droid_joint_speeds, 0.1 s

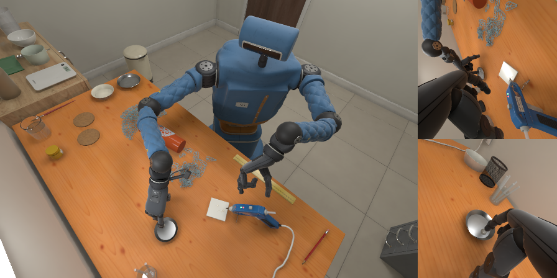R joints 101 53 -74 78 61 -71 40, 743 -407 29, -2 0 -100, 97 -24 -2, 55, tips 17 -2 124, 28 94 125, 6 44 75, -13 40 67. L joints 111 0 -65 66 68 -70 -59, 722 -96 171, 74 6 -67, 19 94 29, 46, tips 17 -4 123, 27 -88 125, 6 -44 74, -13 -40 66. Torso joints 125. Camera 958 -276 789, -59 5 -81, 1 100 5

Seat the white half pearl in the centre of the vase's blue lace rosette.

[-0.03, 0.01, 0.00, 0.02, -0.01, 0.02, 0.02, 0.45, 0.000, 0.000, 0.000, -0.004, -0.018, 0.001, 0.000, 0.000, 0.000, 0.000, 0.000, 0.000, 0.00, 0.00, 0.00, 0.00, 0.00, 0.00, 0.00, 0.52, 0.000, 0.000, 0.000, 0.000, 0.000, 0.000, 0.000, 0.000, 0.000, 0.000, 0.000, 0.000, 0.000]
